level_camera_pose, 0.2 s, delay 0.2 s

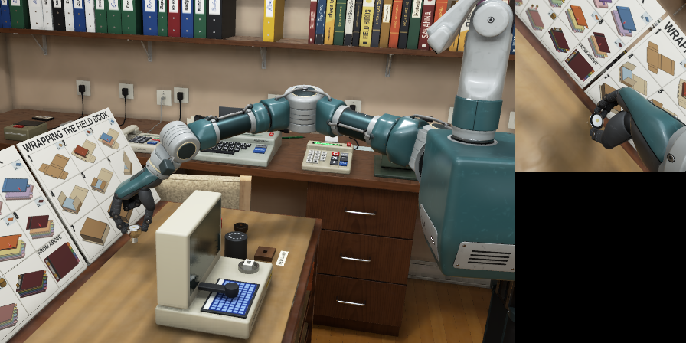R -261 504 1104, 0 100 1, -100 0 -7, 27, tips 15 25 124, 24 67 125, 6 66 125, -10 42 57, -22 41 51. Camera 579, 1 31 95, 100 -3 0
R435626526500600501400500493027t500500500i500500500m500500500r500500500l500500500

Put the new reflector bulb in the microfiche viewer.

R440623526501600501400501492011t503528491i498485495m499488495r499500499l500500499
